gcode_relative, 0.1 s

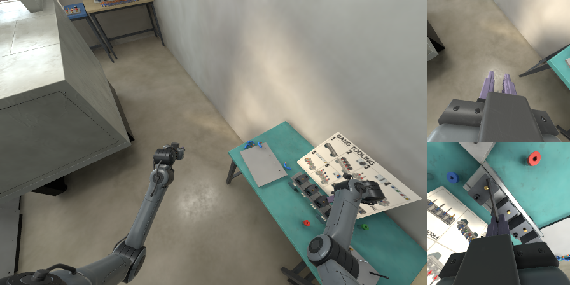R 501 -549 1000, 0 0 -100, -25 97 0, 5. L 531 294 1103, 60 12 -79, 4 -99 -12, 22. Base. Head 15 60. Camera 225 17 1795, 49 13 -86, 26 -97 0

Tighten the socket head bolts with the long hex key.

T1 G91 G1 X-0.1 Y0.9 Z-1.6 A0.0 B0.0 C0.0 S0.0
